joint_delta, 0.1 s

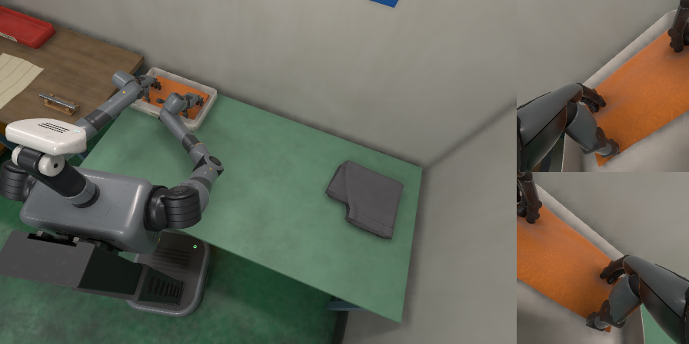R joints 45 11 -49 64 3 -68 70, 698 -29 25, 7 -1 -100, 97 -23 7, 72, tips 17 3 123, 28 91 125, 6 91 125, -17 91 121. L joints 43 24 -34 61 32 -49 17, 751 179 26, 6 -1 -100, -97 23 -6, 71, tips 17 -3 124, 28 -91 125, 6 -91 125, -17 -91 121. Torso joints 661. Base. Camera -143 -412 1162, 44 0 -90, 15 -99 8

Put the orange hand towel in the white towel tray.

R498499503499509499495499t499499500i500499500m500497500r500500500 L499500499498505496497499t500502500i500501500m500502500r500500500 B500500500
